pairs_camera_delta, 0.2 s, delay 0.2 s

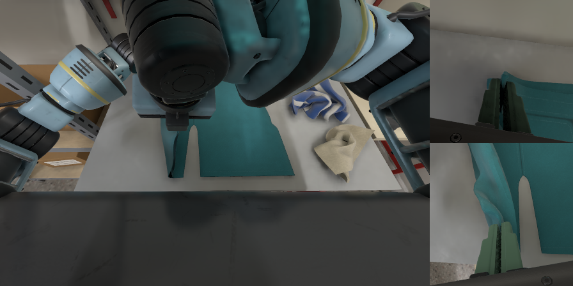R -83 -54 312, -26 13 96, 96 -2 26, 3. L -204 -311 581, 10 -34 93, 99 11 -6, 6. Base. Head 0 63. Camera 1190, 0 -46 -89

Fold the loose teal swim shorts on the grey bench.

R: position x=+33 y=-7 z=-27 rotation rx=-7.3 ry=-9.6 rz=+5.3 grip=-3 | L: position x=+23 y=-14 z=-22 rotation rx=+4.4 ry=+2.5 rz=+3.7
